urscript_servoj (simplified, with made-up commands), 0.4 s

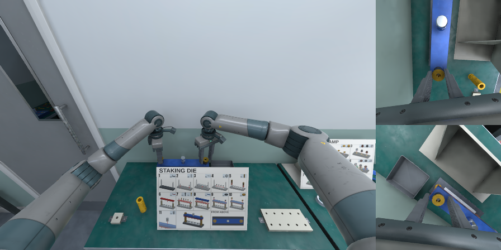R joints 82 25 -89 88 -97 88 -146, 653 -106 985, -1 0 -100, -49 87 0, 51. L joints 60 22 -52 89 59 -113 152, 658 151 985, -1 1 -100, -98 -19 1, 33. Torso joints 805. Base. Camera 147 -1 1550, 84 -1 -55, -1 -100 0
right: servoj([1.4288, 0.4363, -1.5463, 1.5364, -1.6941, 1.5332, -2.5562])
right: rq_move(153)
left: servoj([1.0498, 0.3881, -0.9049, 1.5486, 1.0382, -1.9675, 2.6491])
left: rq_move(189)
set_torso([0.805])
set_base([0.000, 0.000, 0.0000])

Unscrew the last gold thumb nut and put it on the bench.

right: servoj([1.4267, 0.4365, -1.5434, 1.5368, -1.6944, 1.5352, -2.4952])
left: rq_move(208)
